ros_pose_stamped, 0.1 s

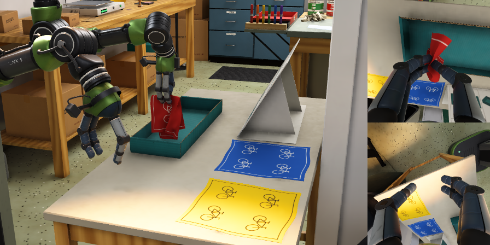R 511 -237 198, 0 0 -100, -95 31 0, 50, tips 0 -34 146, 12 33 147, -12 33 147. L 435 308 152, 0 -9 -100, 0 100 -9, 0, tips 0 13 144, 12 -2 145, -12 -1 146. Base. Camera 1006 -1127 621, -32 89 -34, 94 33 -1
right_pose: {position: {x: 0.5112, y: -0.2371, z: 0.1979}, orientation: {x: -0.587, y: 0.809, z: -0.001, w: 0.000}}
right_gripper: {position: 0.0496}
right_thumb: {thumb_x: 0.0000, thumb_y: -0.0341, thumb_z: 0.1456}
right_index: {index_x: 0.0115, index_y: 0.0326, index_z: 0.1465}
right_middle: {middle_x: -0.0115, middle_y: 0.0326, middle_z: 0.1470}
left_pose: {position: {x: 0.4355, y: 0.3075, z: 0.1516}, orientation: {x: 0.001, y: -0.999, z: 0.045, w: 0.001}}
left_gripper: {position: 0.0000}
left_thumb: {thumb_x: 0.0000, thumb_y: 0.0125, thumb_z: 0.1439}
left_index: {index_x: 0.0115, index_y: -0.0019, index_z: 0.1452}
left_middle: {middle_x: -0.0115, middle_y: -0.0013, middle_z: 0.1455}
base: {forward: 0.0000, left: 0.0000, turn_left: 0.000}

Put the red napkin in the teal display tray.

right_pose: {position: {x: 0.5113, y: -0.2372, z: 0.1978}, orientation: {x: -0.587, y: 0.809, z: 0.000, w: 0.000}}
right_gripper: {position: 0.0500}
right_thumb: {thumb_x: 0.0000, thumb_y: -0.0347, thumb_z: 0.1453}
right_index: {index_x: 0.0115, index_y: 0.0327, index_z: 0.1465}
right_middle: {middle_x: -0.0115, middle_y: 0.0329, middle_z: 0.1470}
left_pose: {position: {x: 0.4342, y: 0.3327, z: 0.1399}, orientation: {x: 0.001, y: -0.999, z: 0.039, w: 0.003}}
left_thumb: {thumb_x: 0.0000, thumb_y: 0.0086, thumb_z: 0.1425}
left_index: {index_x: 0.0115, index_y: 0.0006, index_z: 0.1443}
left_middle: {middle_x: -0.0115, middle_y: 0.0015, middle_z: 0.1442}
base: {forward: 0.0000, left: -0.0001, turn_left: 0.000}
